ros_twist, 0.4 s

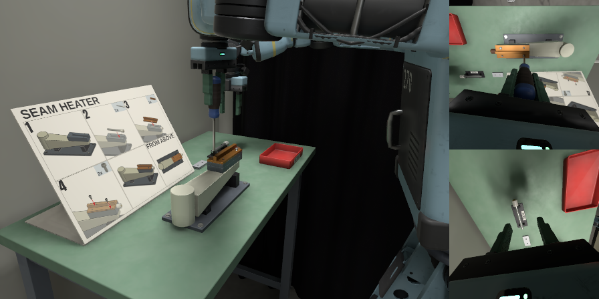R 578 -337 1010, -1 0 -100, -99 10 1, 52. L 500 -9 1109, 1 0 -100, 33 94 1, 29. Base. Camera 206 681 1239, 34 -88 -33, -93 -36 1

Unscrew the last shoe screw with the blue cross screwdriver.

right_twist: {linear: {x: 0.000, y: 0.000, z: 0.000}, angular: {x: 0.00, y: 0.00, z: 0.00}}
right_gripper: {position: 0.052}
left_twist: {linear: {x: -0.001, y: 0.000, z: 0.020}, angular: {x: 0.00, y: 0.00, z: 0.00}}
left_gripper: {position: 0.000}
cmd_vel: {linear: {x: 0.000, y: 0.000}, angular: {z: 0.000}}
